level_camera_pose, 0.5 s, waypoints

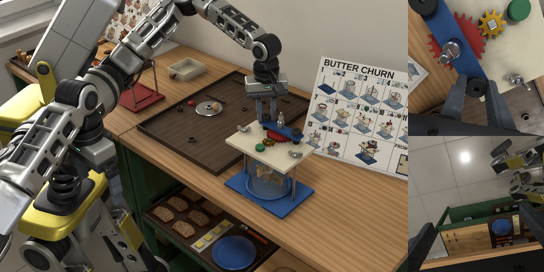R -259 638 747, 0 100 0, -71 0 70, 110. L 120 758 1148, 0 100 0, -100 0 -4, 25. Base. Camera 970, -4 58 81, 100 7 0
R435660437500600500429500570110 L530690537500600500400500496025 B500500500

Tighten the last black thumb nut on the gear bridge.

L530690537500600500429500570020
